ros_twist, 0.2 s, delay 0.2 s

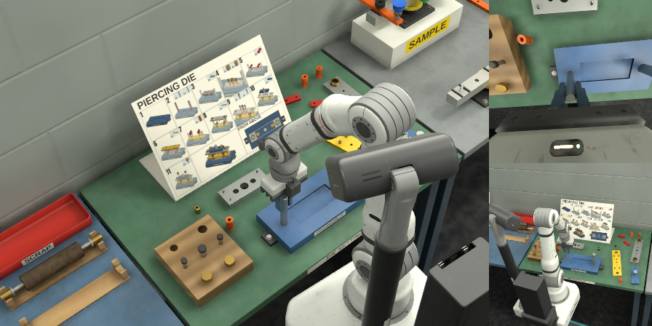R 369 52 115, 1 1 -100, 8 -100 -1, 19. Base. Camera -519 674 1556, 56 -33 -76, -55 -83 -5

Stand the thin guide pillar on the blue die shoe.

twist: {linear: {x: -0.004, y: 0.001, z: -0.006}, angular: {x: 0.00, y: 0.00, z: 0.00}}
gripper: {position: 0.010}
cmd_vel: {linear: {x: 0.000, y: 0.000}, angular: {z: 0.00}}
